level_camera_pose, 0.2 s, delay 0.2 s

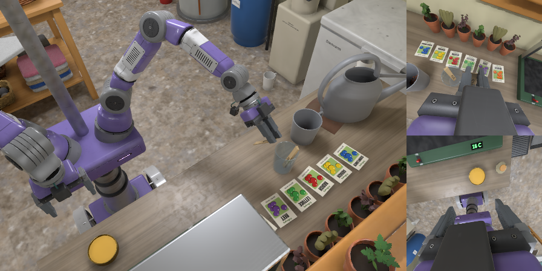R -367 710 347, 0 100 0, -82 0 -57, 94. L 190 787 586, 54 63 -56, -72 0 -70, 17. Camera 1029, -4 79 61, 100 4 0
R408678337500600500418500443094 L547697397554563444428500430017

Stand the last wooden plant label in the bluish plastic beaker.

L558689401573540445440500420000
